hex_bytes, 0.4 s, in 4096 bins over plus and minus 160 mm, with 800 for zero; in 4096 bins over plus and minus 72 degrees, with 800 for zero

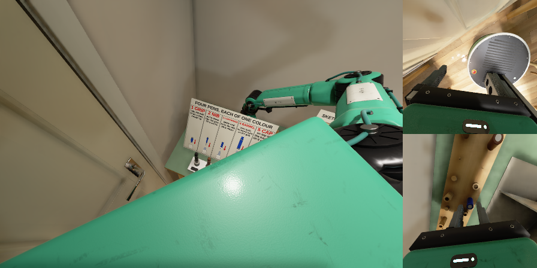R 257 814 537, 0 100 0, 8 0 -100, 31. L -295 967 -123, 0 100 0, 90 0 43, 110. Base. Head -26 60. Camera 1674, 0 87 50, 100 0 0

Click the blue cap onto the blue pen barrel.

7FB8108FD800800800B6C800800800800800800000800800800800800
